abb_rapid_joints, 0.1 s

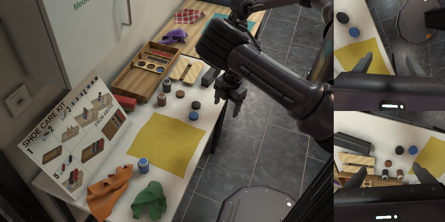R joints 58 68 -67 113 -74 -19 112, 464 -280 973, 25 7 -97, -29 96 0, 110. L joints 110 -4 -120 105 -55 12 -97, 352 -59 975, 0 0 -100, -91 42 0, 80. Torso joints 820. Base. Camera 250 714 1781, 27 -61 -74, -91 -41 0
T_ROB_R: MoveAbsJ [58.3,68.3,-66.8,113.4,-74.0,-19.2,111.7], vmax, fine, tool0;
T_ROB_R: g_MoveTo 110.0;
T_ROB_L: MoveAbsJ [110.0,-4.0,-119.6,105.0,-55.4,11.8,-97.4], vmax, fine, tool0;
T_ROB_L: g_MoveTo 80.0;
Set_torso [820.1];
Set_base [0.0,0.0,0.0];

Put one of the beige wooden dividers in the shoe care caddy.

T_ROB_L: MoveAbsJ [106.2,-7.2,-119.8,101.1,-56.0,9.7,-90.3], vmax, fine, tool0;
